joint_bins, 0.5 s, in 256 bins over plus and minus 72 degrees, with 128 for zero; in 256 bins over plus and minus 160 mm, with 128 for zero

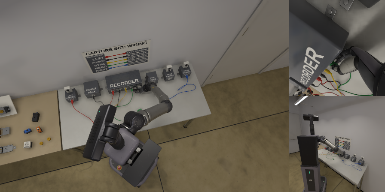R joints 136 126 20 75 131 48 -101, 325 -453 38, 85 53 -8, -6 -5 -100, 5, tips 9 29 104, 23 46 105, 4 48 105, -9 36 47. Torso joints 825. Base. Camera -131 36 1514, 21 -31 -93, -81 -59 1

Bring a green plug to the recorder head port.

124 130 130 131 128 127 127 0 128 128 128 128 126 127 128 128 128 128 128 128 128 128 128 128
